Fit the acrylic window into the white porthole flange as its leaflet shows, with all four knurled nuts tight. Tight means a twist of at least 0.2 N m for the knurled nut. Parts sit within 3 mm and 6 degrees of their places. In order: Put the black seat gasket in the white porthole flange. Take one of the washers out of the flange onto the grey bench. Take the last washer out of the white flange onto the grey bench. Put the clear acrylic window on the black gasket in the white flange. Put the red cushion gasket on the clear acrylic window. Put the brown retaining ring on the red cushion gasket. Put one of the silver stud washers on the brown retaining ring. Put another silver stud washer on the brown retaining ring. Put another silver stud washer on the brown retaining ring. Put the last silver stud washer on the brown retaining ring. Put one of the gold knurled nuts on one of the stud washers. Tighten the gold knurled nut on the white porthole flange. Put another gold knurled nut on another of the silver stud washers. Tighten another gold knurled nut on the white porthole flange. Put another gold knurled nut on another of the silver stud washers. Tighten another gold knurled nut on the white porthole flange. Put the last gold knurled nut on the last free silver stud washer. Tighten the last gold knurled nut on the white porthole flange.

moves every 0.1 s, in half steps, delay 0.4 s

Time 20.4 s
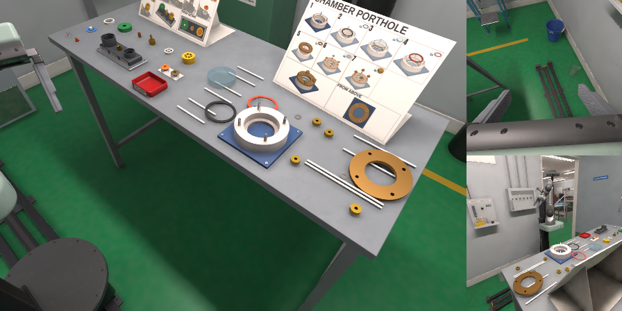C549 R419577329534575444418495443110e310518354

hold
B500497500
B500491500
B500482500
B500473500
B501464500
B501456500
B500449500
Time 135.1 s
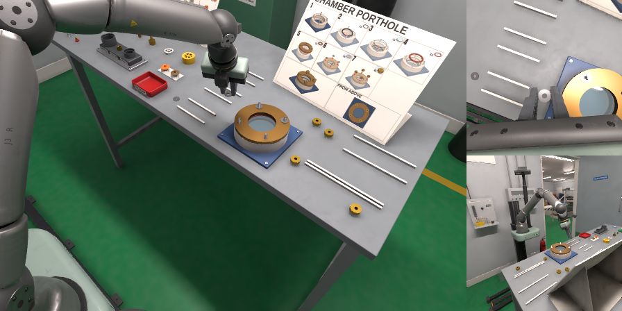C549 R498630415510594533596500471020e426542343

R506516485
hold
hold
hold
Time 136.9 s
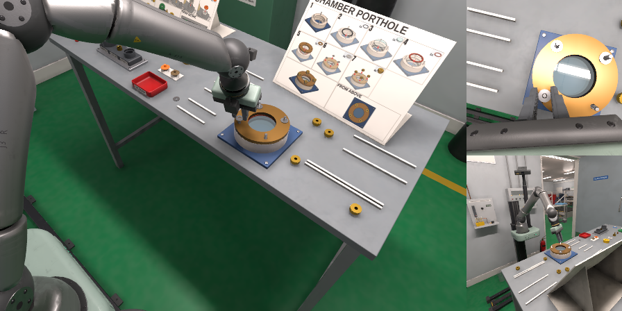C549 R505638403513594531593500463020e429542342

R500508500
R500506500
hold
hold
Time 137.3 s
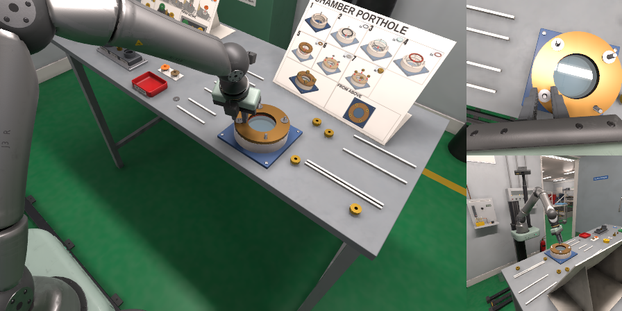C549 R505640403513594531593500463020e429542343

R500502500500500500509
hold
hold
hold
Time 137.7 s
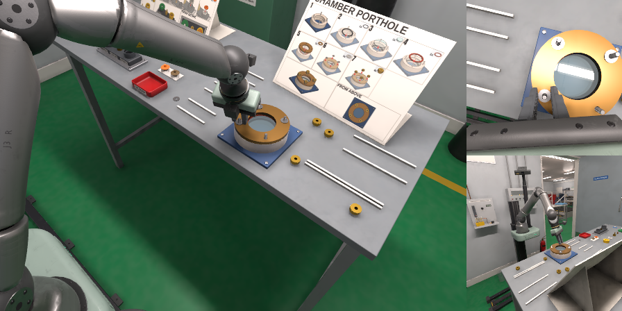C549 R505641403513594532593500463020e430542343

R498488500
R498464500
R480454515502496500500
R448468541502488502505
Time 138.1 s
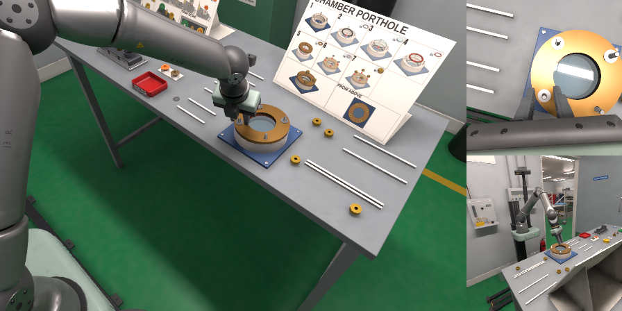C549 R505641403513594531593500463029e430542343

R427486561502482502500
R420496566502478500497
R418498565504478499500
R416500565504480499500
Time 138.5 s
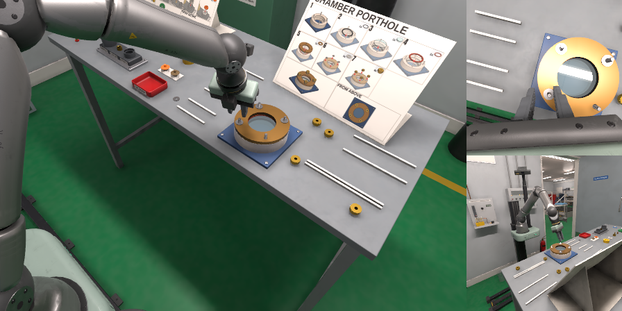C549 R500633407511594533594501467034e426540341

R416500567504480499500
R416500567504480499500
R418498567506480499500
R418498567506480501500e473518519
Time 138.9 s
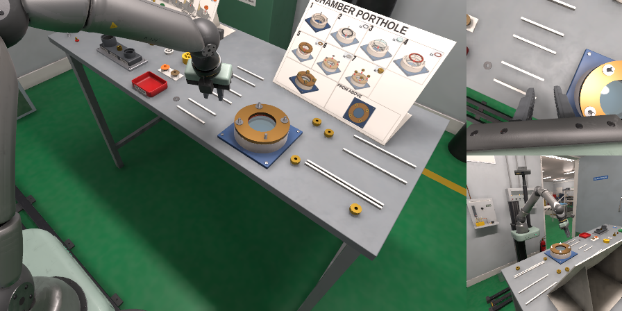C549 R482633422506593537598501482031e420540342

R423508562504482501500e475522522
R436524551504484499500
R455536536504490499500
R477542520502496500500
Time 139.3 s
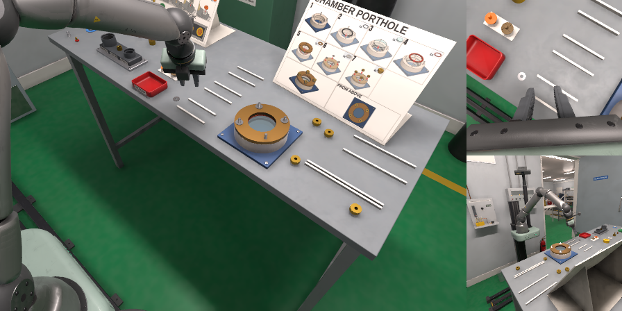C549 R464633437500592540600501498031e414543346

R491534508502498500500
R500516500
hold
R500500500
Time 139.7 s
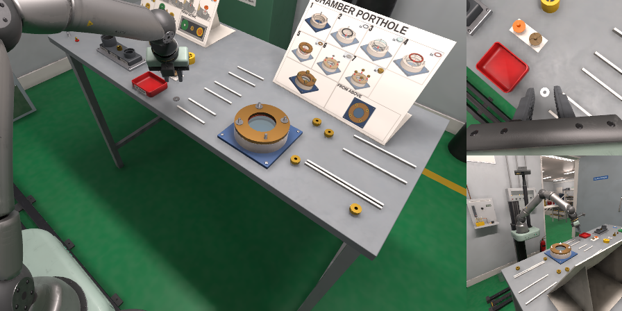C549 R453640445497591542600500506031e412548351

hold
R500510500
R502530500
R502542500
R502540500
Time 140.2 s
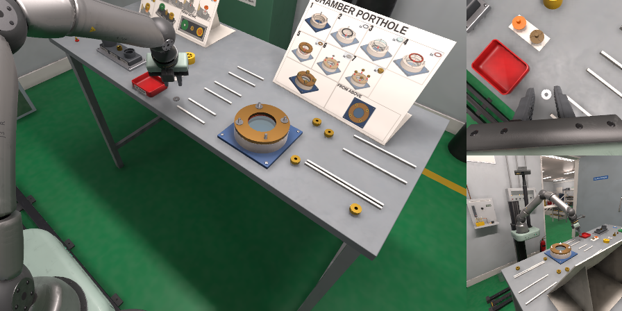C549 R453642446497590543600500506031e412549351

R502530500
R502526500
R500520500
R500514500
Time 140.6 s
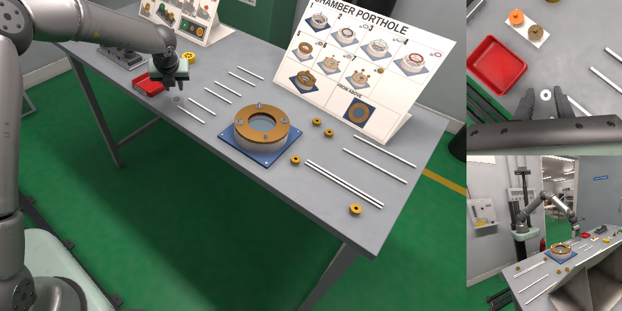C549 R453648446497591542600500506031e414552353

R500510500
R500508500
hold
R498504500
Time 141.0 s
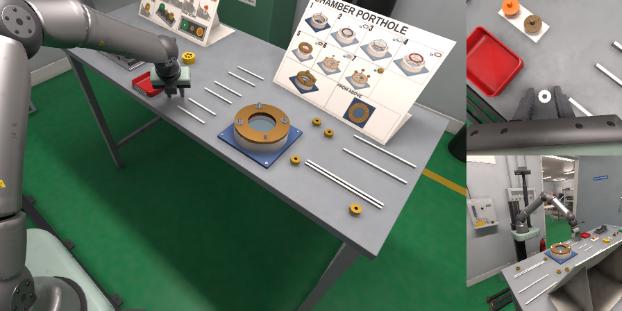C549 R454654446497590543600500506031e415553355

R498504500498500500487
hold
hold
hold
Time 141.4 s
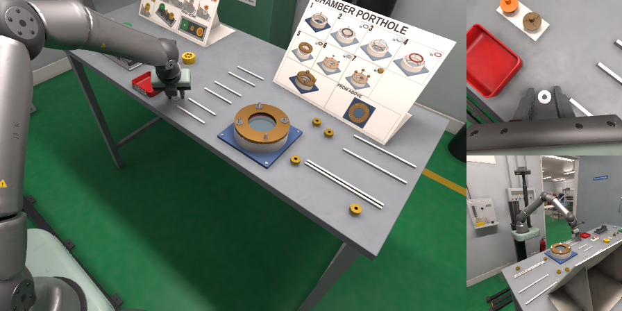C549 R454655446497590543600500506031e415554355

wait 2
R500474500
R500444498
R505412495
R514402487500504500500
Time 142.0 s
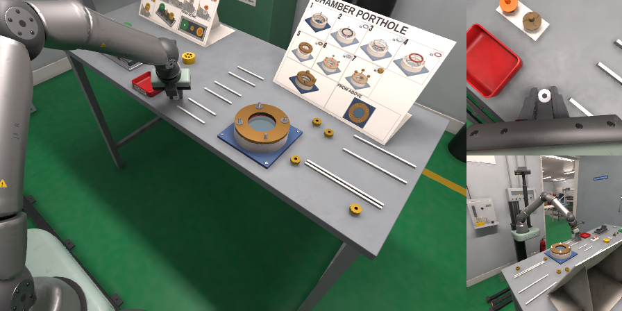C549 R454655446498591542600500506020e415554355

R537414469500510500500
R560440447498514500500
R576468434498518500500
R581490429498520500500
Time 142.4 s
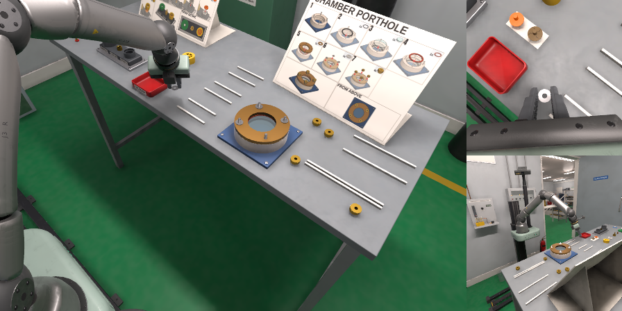C549 R455638444498591542600500505020e413547349

R583498427498522500500
R587500425498522500500e517486481
R585500425498520500500e520488485
R583502427498520500500
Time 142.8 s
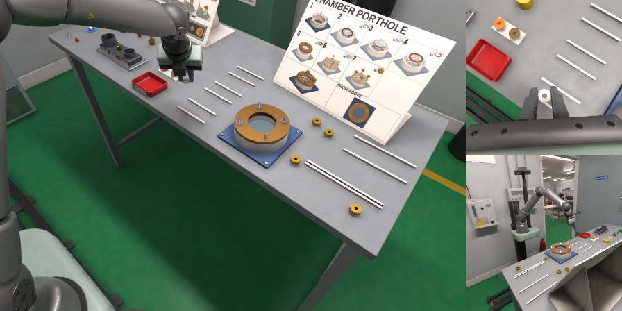C549 R470629431503591541600500492020e416540342

R585500427500522498500
R583500427500522498500
R585500427500522500500
R585500427502522500500
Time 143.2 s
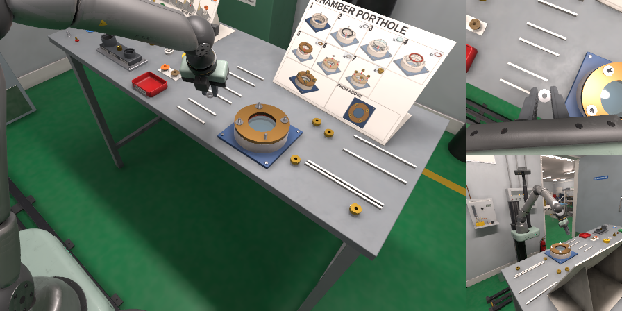C549 R489629414509591539597501476020e421536338

R583500425502520498500
R577502430500520498500
R560512447500516500500
R535520470502508500500
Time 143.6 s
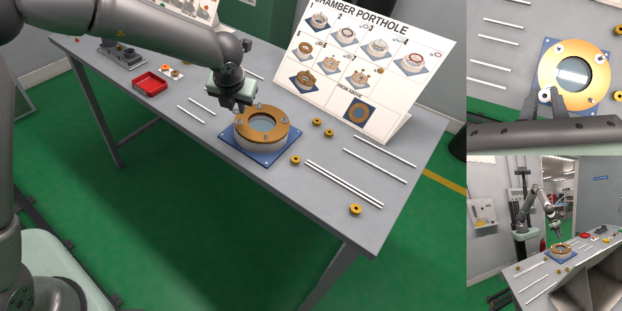C549 R509629395517591538591500458020e428535334

R516516487
R505506495500502500500
hold
hold
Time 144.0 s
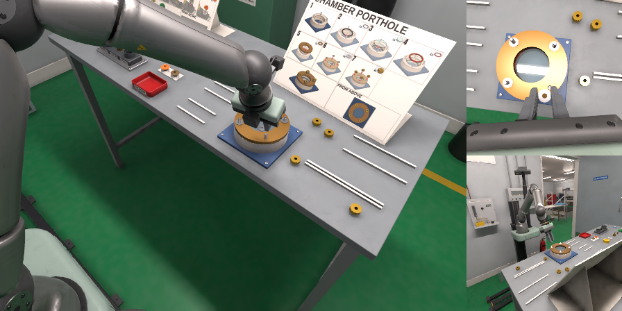C549 R520632385521591537587500450020e434535333

R504506510
R507512517
R507516517
R506512511
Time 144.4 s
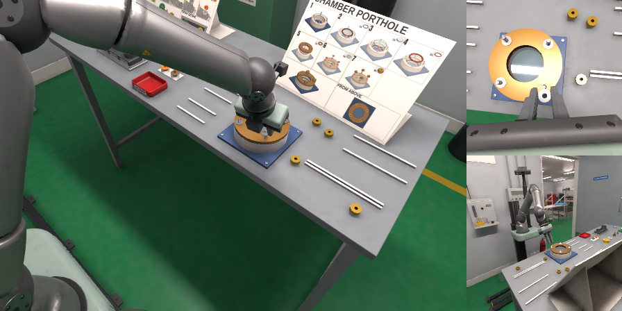C549 R521633385521591537586500449020e435536333

R503510506
R502510502
R500508498
R500508498
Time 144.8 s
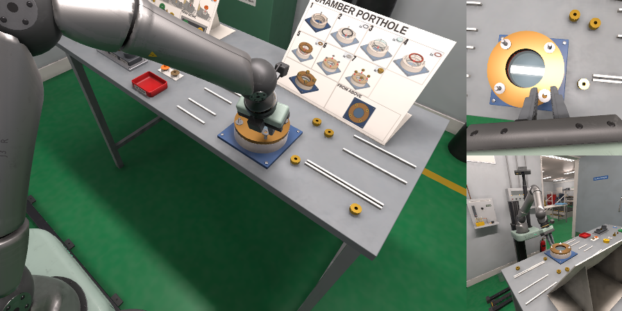C549 R522635388521591537586500449020e437538336

R500510500
R500514502
R500514500
R500510500
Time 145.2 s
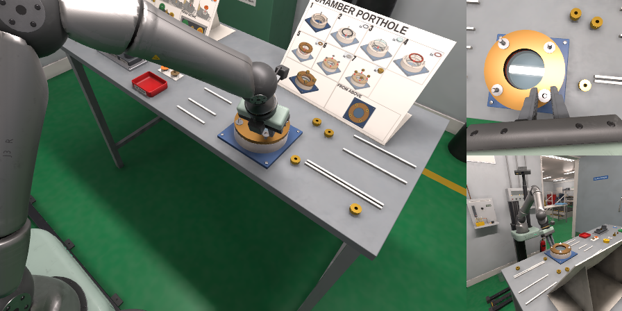C549 R522638388521591537586500449020e437539336

R500508500
R500506500
R500504500
hold
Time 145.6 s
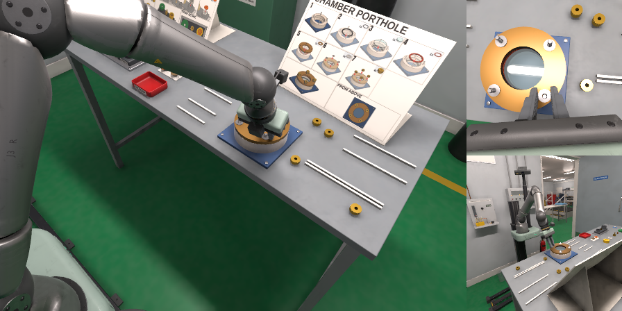C549 R522640388521591537586500449020e438540337

hold
R500502500500500500509
hold
hold
hold
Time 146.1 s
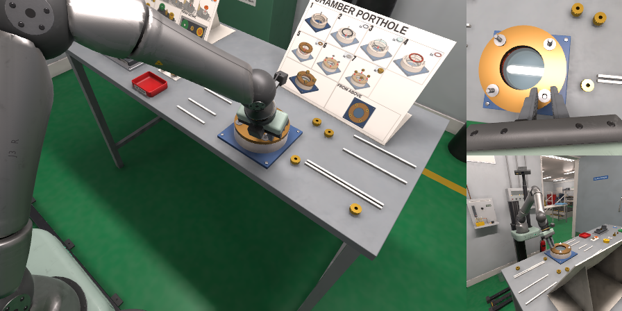C549 R522641388521591537586500449020e438540337

R500490500
R500466500
R516456511500500500508
R546466533
R571484549
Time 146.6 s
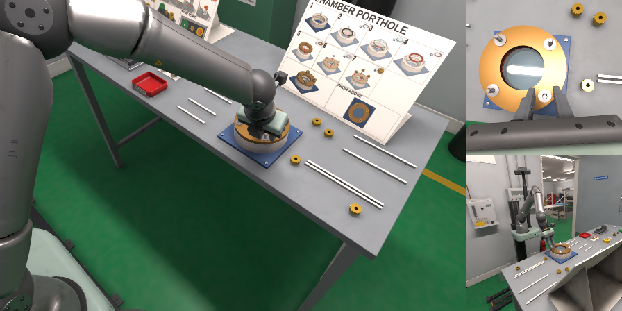C549 R522641388521591537586500449029e438540337

R578494554
R578498556
R580502555500502500500
R583500557
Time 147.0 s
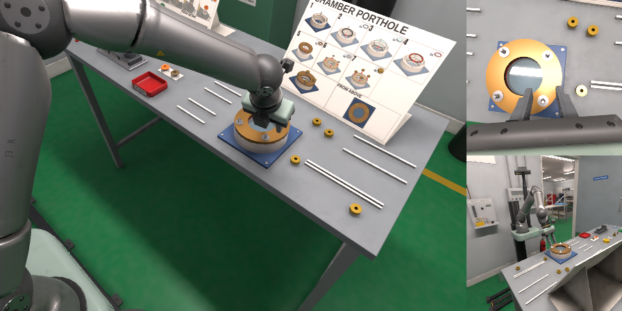C549 R529633393521591536586500449037e442544340

R583500557502502498500
R576508552
R567520546
R546532533
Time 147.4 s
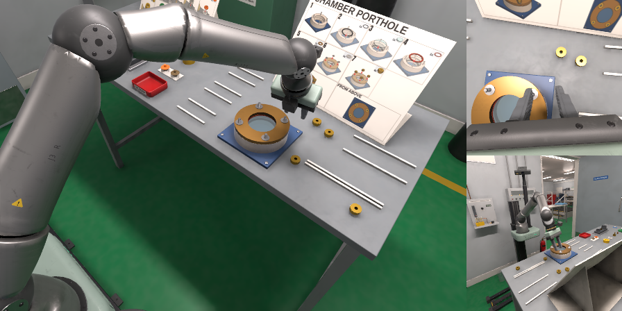C549 R547633405521591535586500449037e457561347

R525540516
R507530507
hold
hold
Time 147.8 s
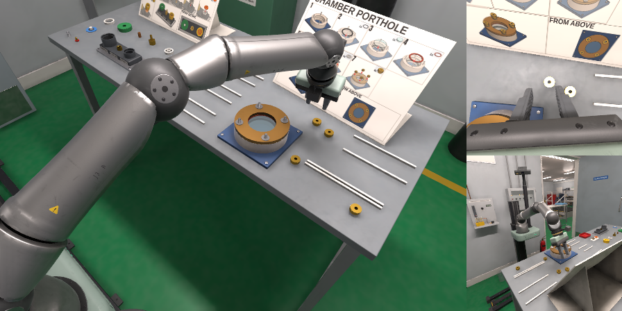C549 R562636415522591535585499448037e474582346

hold
R502520502
R504540501
R504544499
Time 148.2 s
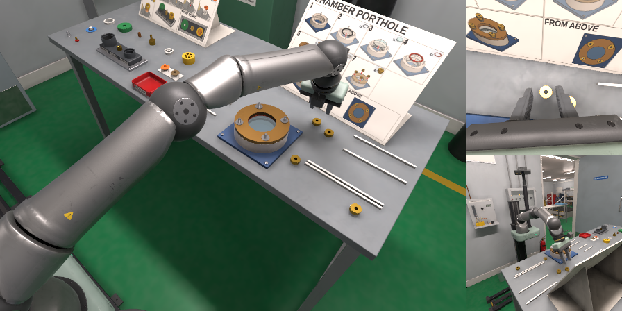C549 R564641416522591536585500448037e475584347

R502534500
R500526500
R500524500
R498516500
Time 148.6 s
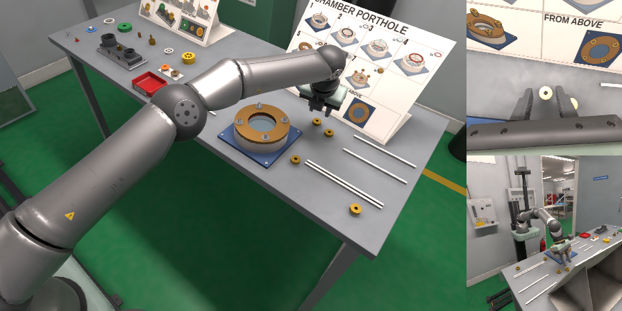C549 R564646416522591536585500448037e475587347

R500512500
R500508500
R500508500
hold
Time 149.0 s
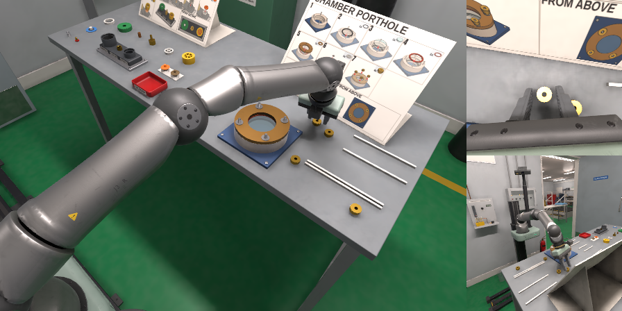C549 R565652416522591536585500448037e475589348

hold
R500500500500500500475
hold
hold
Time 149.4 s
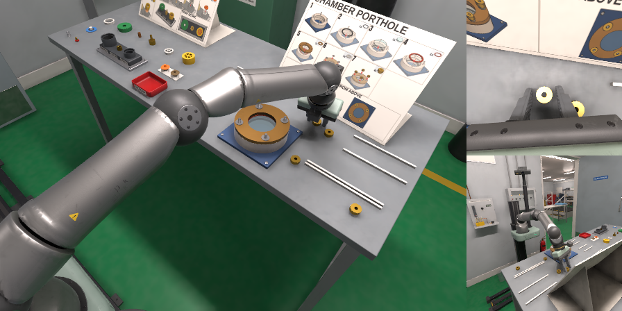C549 R564654416522591536585500448037e475589348

hold
hold
hold
R502474500
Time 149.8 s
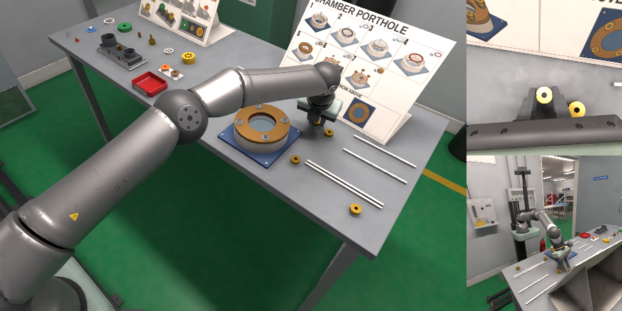C549 R564654416522591536585500448024e475589348

R500446500
R495422497e491470495
R487414492e482456499
R466416481
R444432469500498500500
R425460462
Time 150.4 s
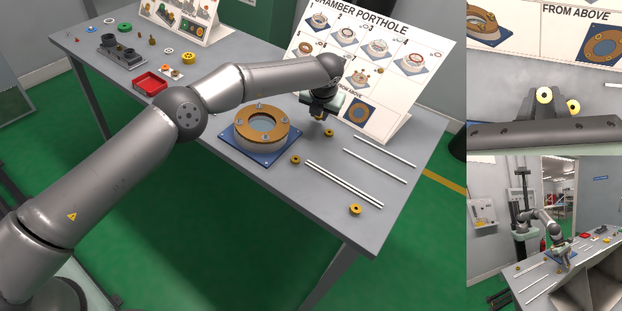C549 R564644416522591536585500448024e474585347

R415486455
R413498452498498500500
R417504455498496502500
R440514468
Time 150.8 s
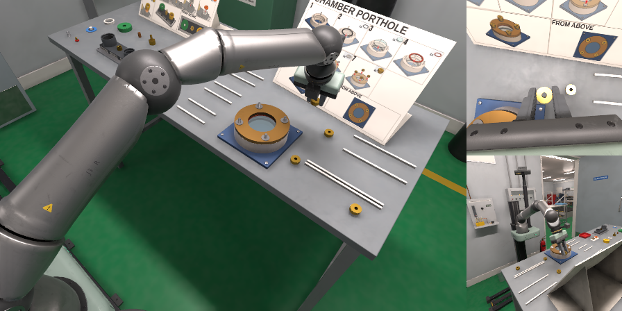C549 R553629410522590537586500449024e460565347

R464522482
R485516492
hold
hold
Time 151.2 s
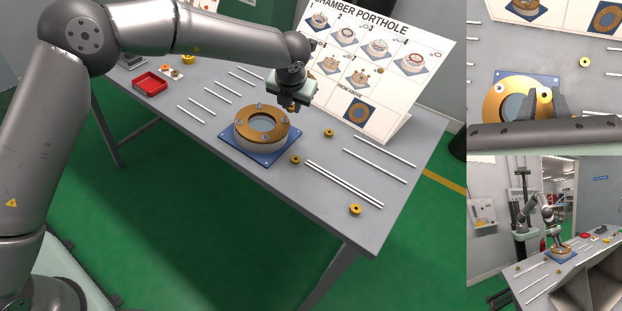C549 R536630401521590537587500450024e446549343

hold
R508506511
R514512520
R514514520
R509510515
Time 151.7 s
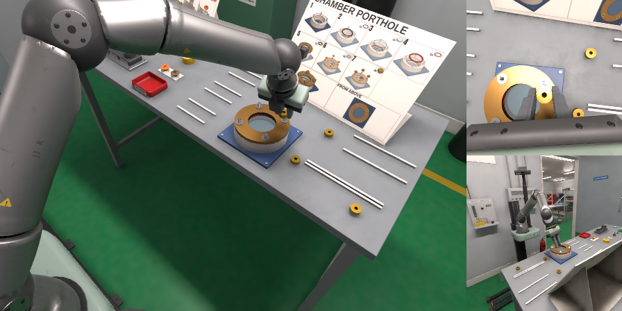C549 R534632401521591537587500450024e445548343

R505510507
R503510504e497508509
R500508500
R498508500500500498500
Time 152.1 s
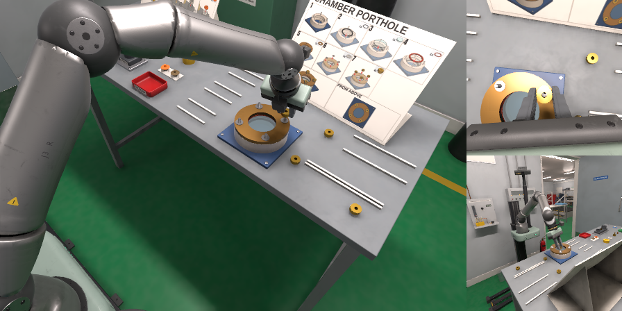C549 R537635404521591537587500450024e447553346

R500508500
R500510500
R500510500
R500506500
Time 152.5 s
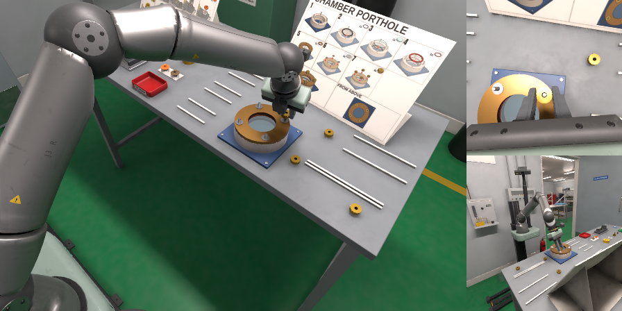C549 R537636405521591537587500450024e447554347

hold
hold
R500500500
hold
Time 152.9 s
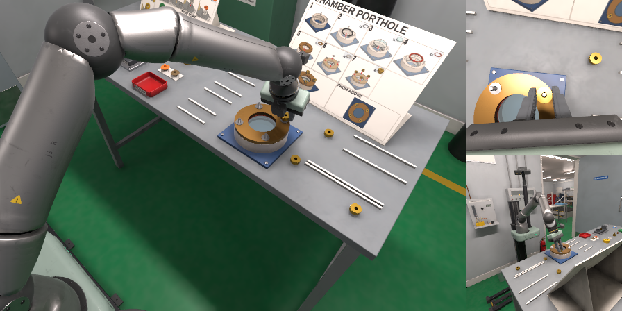C549 R537638405521591537587500450024e447554347

hold
hold
R500500500500500500514
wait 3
R500500500498500500500
R500498500494498503500
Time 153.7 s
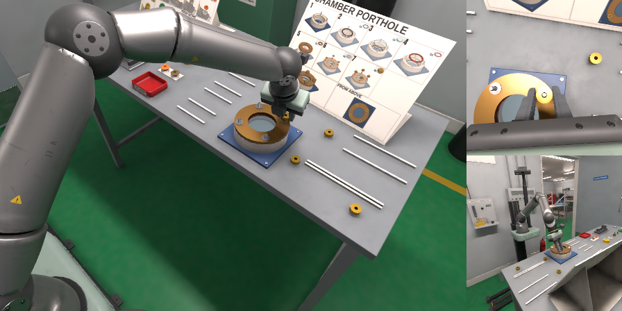C549 R537638405521590537587500450038e447554347

R500498500487494506500
R500500500479490508500
R498506500475488510500
R500506498473488511500
R499504496471488511500
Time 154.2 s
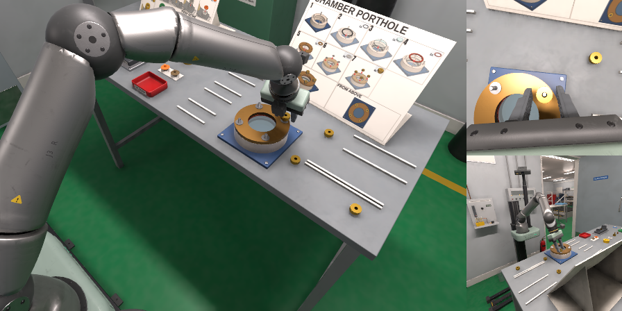C549 R537638405520592534587500451038e448556348

R498504498472488513500
R500504498476488512500
R500504498483490509500
R498502498489494506500
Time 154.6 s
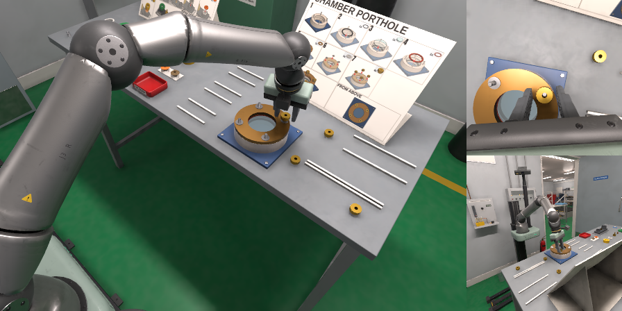C549 R537639404510598517591498460038e454565352

hold
hold
hold
R500500502500486500496
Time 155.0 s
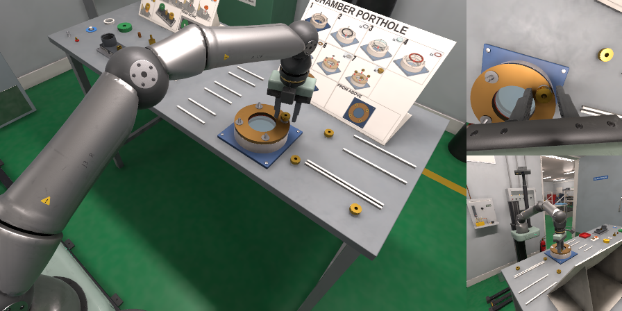C549 R536639404501600501594499467038e461575353

R500500502500468500500
R500500500500438500500
R502500498500410500500
R502500498500396500500
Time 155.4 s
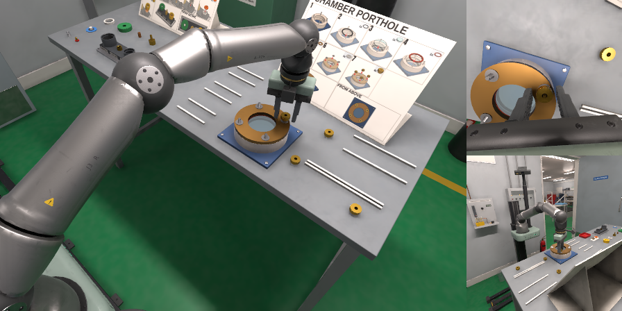C549 R536639404500600500595500469038e461575353

R500500500500394500500
R498500500498394500500
R500500500498396500500
R500498500500396500500e505496495
